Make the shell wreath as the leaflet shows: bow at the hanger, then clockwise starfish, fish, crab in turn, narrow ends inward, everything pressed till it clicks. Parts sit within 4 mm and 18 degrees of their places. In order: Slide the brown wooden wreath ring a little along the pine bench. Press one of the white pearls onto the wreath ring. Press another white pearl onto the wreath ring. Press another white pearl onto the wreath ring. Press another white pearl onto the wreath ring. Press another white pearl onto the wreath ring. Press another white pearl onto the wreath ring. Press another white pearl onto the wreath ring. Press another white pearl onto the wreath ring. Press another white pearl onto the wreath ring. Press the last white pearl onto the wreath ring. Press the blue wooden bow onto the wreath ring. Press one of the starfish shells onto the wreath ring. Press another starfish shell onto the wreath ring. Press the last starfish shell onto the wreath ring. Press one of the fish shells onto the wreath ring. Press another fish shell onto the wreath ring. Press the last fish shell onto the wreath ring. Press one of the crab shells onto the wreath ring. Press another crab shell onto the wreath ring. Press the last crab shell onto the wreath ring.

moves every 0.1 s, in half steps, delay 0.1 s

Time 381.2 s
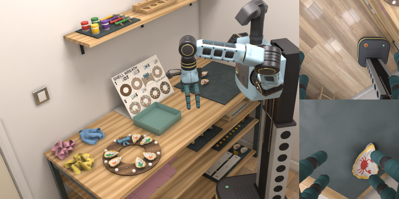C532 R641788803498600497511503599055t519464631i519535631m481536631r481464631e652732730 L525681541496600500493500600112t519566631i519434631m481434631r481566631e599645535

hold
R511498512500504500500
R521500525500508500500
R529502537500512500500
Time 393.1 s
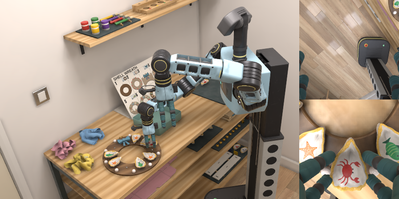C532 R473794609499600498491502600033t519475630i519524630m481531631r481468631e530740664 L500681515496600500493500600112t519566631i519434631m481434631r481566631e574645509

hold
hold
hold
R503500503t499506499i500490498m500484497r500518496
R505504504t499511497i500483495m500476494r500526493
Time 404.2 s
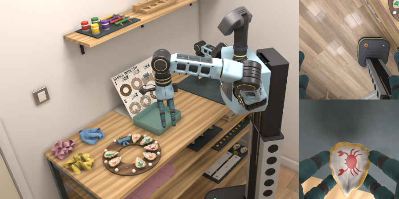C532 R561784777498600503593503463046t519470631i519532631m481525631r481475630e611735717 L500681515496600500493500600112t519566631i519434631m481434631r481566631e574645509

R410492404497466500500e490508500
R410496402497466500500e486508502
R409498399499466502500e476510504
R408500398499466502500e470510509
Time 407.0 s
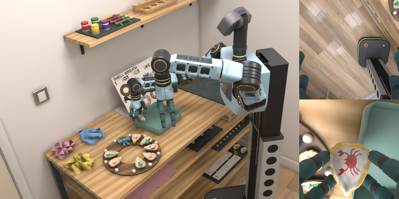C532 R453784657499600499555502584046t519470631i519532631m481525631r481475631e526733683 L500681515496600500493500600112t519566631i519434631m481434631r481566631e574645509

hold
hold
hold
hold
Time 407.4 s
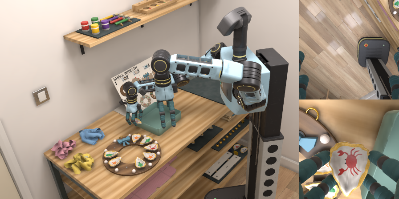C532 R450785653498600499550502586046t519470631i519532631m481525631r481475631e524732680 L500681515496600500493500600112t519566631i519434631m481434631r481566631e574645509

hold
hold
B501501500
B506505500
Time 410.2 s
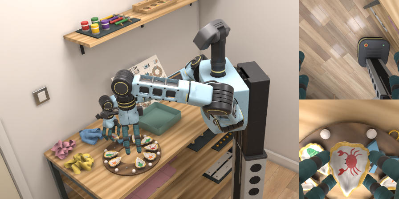C532 R419785621498600499551502586046t519470631i519532631m481525631r481475631e494732648 L469681482496600500493500600112t519566631i519434631m481434631r481566631e544645477

R501552498
R501556498
R503542500
R503526503
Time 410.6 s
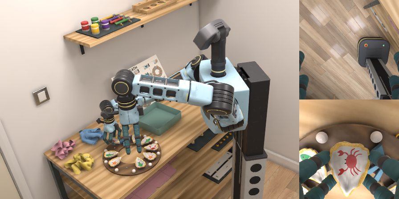C532 R419793621498600499551502586046t519470631i519532631m481525631r481475631e494733646 L469681483496600500493500600112t519566631i519434631m481434631r481566631e544645477

hold
hold
hold
hold
hold
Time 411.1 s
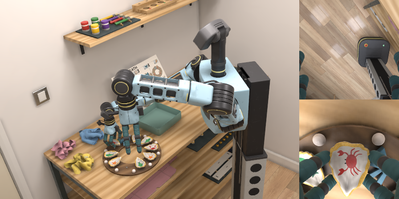C532 R419795621498600499551502586046t519470631i519532631m481525631r481475631e495733645 L469681483496600500493500600112t519566631i519434631m481434631r481566631e544645477

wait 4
R502500501t500511498i500482497m500490498r500511497
R502504501t500516495i500474493m500482494r500518493
R500508500t500517495r500519493
R500512500
R502512501r500517494
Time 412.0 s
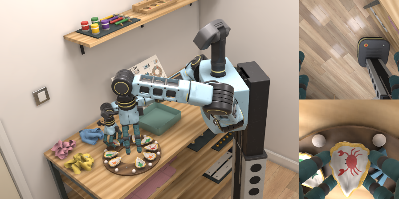C532 R419797621498600499551502586045t519471630i519532631m481524631r481477630e494733644 L469681483496600500493500600112t519566631i519434631m481434631r481566631e544645477

R502512501
R503512503
R503512500
R503512500
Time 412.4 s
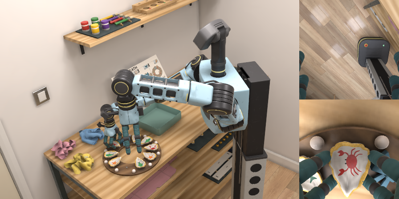C532 R419799621498600499551502586045t519471630i519532631m481523631r481477630e494733643 L469681483496600500493500600112t519566631i519434631m481434631r481566631e544645477

R503510500
R503510503
R503508503
R503508503
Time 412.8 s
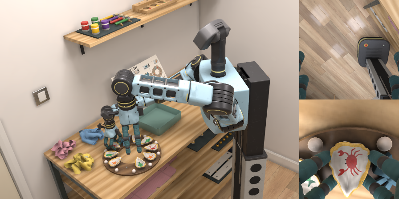C532 R419801621498600499551502586045t519471630i519532631m481523631r481477630e494733643 L469681483496600500493500600112t519566631i519434631m481434631r481566631e544645477

R503506503
R502506501
R502506501
hold
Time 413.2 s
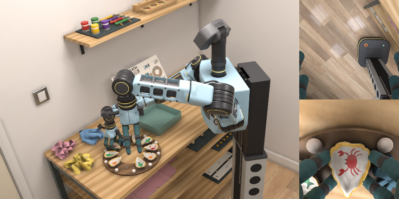C532 R419802621497600499551503586045t519471630i519532631m481524631r481477630e494733642 L469681482496600500493500600112t519566631i519434631m481434631r481566631e544645477

R503500503
hold
Rt499515496i501474493m501482494r501516495
hold
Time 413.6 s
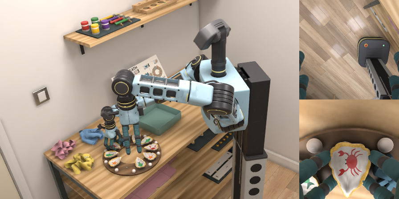C532 R419802621497600499551502586045t519471630i519532631m481524631r481477630e494733642 L469681482496600500493500600112t519566631i519434631m481434631r481566631e543645477

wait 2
R502498501t500509498i501484497m501489497r501510497
Rt500502500i500497500m500498500r500502500
R503496500500500500500t500498500i500502500m500502500r500498500
R503492500t500496500i500504500m500504500r500496500
R503474500t500494500i500505500m500509500r500490500
R503450503500502500500t500494501i500505500m500511500r500489501
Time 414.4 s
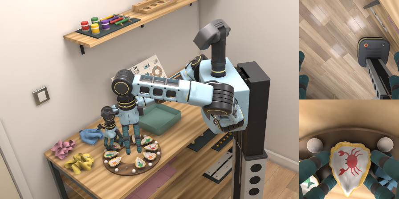C532 R419801621497600499551502586051t519468630i519535631m481528631r481474630e494733643 L469681483496600500493500600112t519566631i519434631m481434631r481566631e544645477

R510432510500504500500t500497501i500503500r500492501
R517424521500508500500i500498500m500504500
R528434538498512499500r500498500
R539448554498514499500
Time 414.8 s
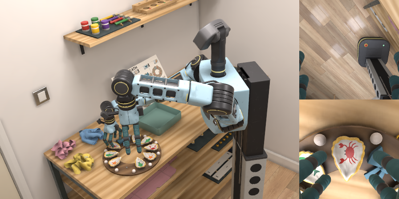C532 R420790622496600499553503585058t519464631i519538631m481536631r481466631e496735649 L469681482496600500493500600112t519566631i519434631m481434631r481566631e544645477

R549468567500514497500
R555482572500514497500
R555492572500514497500
R555498572500514497500
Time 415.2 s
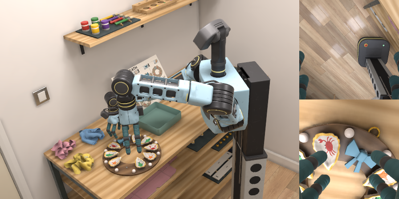C532 R427785633496600499560503580056t519464631i519536631m481536631r481465631e503739660 L469681483496600500493500600112t519566631i519434631m481434631r481566631e544645477

R555500572501512498500e548510562
R556500574501510498500
R556500574501508498500
R558498575498506499500
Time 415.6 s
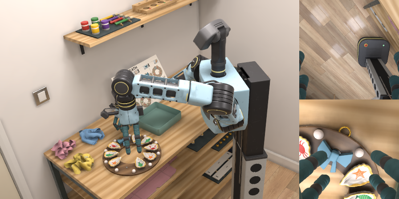C532 R436785646496600500565503576056t519464631i519536631m481536631r481464631e512741671 L469681483496600500493500600112t519566631i519434631m481434631r481566631e544645477

R556498574
R555500572
R555502572
R552502573501498498500
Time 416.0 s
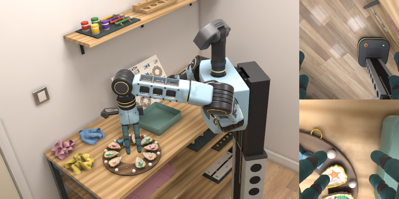C532 R445785658496600499567503574056t519464631i519536631m481536631r481464631e523740681 L469681483496600500493500600112t519566631i519434631m481434631r481566631e543645477

R552500573501494498500
R552498573501492498500
R554498574501490498500
R554498574501488498500e556464545
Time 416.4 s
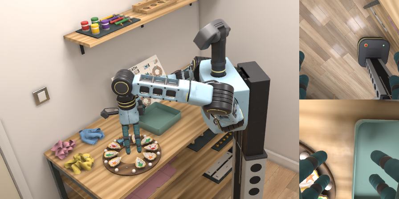C532 R453785669496600499565503576056t519464631i519536631m481536631r481464631e530738687 L469681483496600500493500600112t519566631i519434631m481434631r481566631e543645477

R554498574501484498500
R555498572500482500500
R555500572500478500500
R555502572500476500500
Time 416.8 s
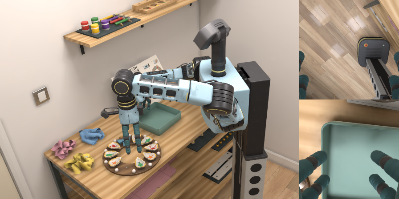C532 R463785683497600499557503582056t519464631i519536631m481536631r481464631e543730696 L469681483496600500493500600112t519566631i519434631m481434631r481566631e543645477

R553500571501474498500
R553500571501472498500
R553500571501468498500
R553502571501466498500
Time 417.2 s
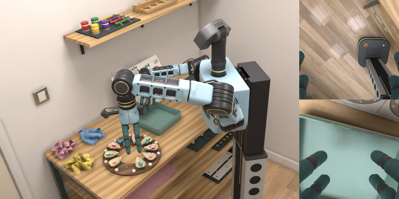C532 R472785695497600498544503590056t519464631i519536631m481536631r481464631e552727698 L469681483496600500493500600112t519566631i519434631m481434631r481566631e543645477

R555500572501464498500
R556500574501462498500
R556498574501460498500
R556498571501458498500
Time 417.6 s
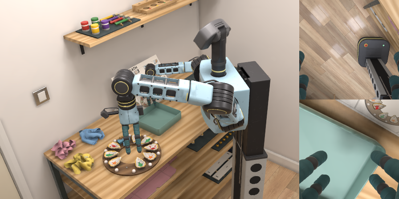C532 R480785706497600497526503597056t519464631i519536631m481536631r481464631e558726698 L469681483496600500493500600112t519566631i519434631m481434631r481566631e543645477

R556498571501456498500
R556498568501454498500
R556498568501454498500
R553500568501452498500
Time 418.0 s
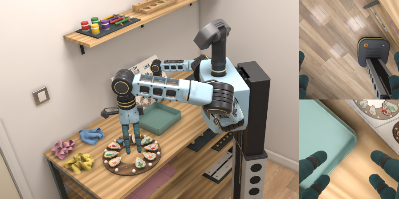C532 R491785719498600497497503600056t519464631i519536631m481536631r481464631e565725697 L469681483496600500493500600112t519566631i519434631m481434631r481566631e543645477

R555502569503452500500
R552504570503452500500
R551510564503458500500
R543516555501464498500
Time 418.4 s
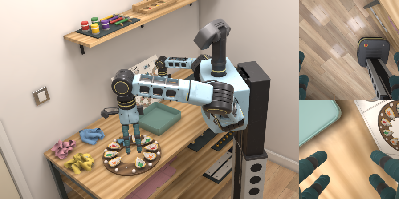C532 R500785731499600497469503595056t519464631i519536631m481536631r481464631e568723697 L469681483496600500493500600112t519566631i519434631m481434631r481566631e543645477

R530512537500478500500
R515506517500488500500e499492504
hold
hold
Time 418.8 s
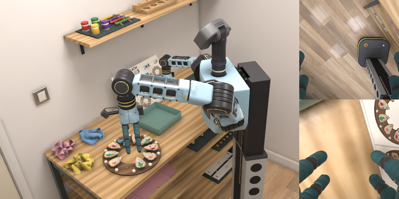C532 R505788737500600496457503590056t519464631i519536631m481536631r481464631e568723698 L469681483496600500493500600112t519566631i519434631m481434631r481566631e543645477

hold
hold
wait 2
R501498496
hold
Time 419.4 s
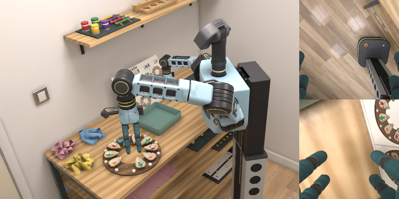C532 R505788737500600497457503590056t519464631i519536631m481536631r481464631e568722698 L469681483496600500493500600112t519566631i519434631m481434631r481566631e543645477

hold
hold
hold
B496496500
B488489500
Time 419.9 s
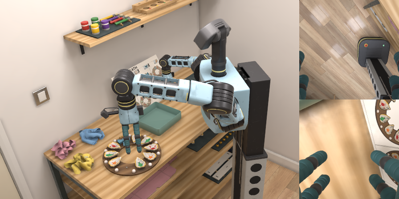C532 R505787737500600497457503590056t519464631i519536631m481536631r481464631e568722698 L469681483496600500493500600112t519566631i519434631m481434631r481566631e543645477

B478481500
R508502506 B470474500
B463468500
B458462500
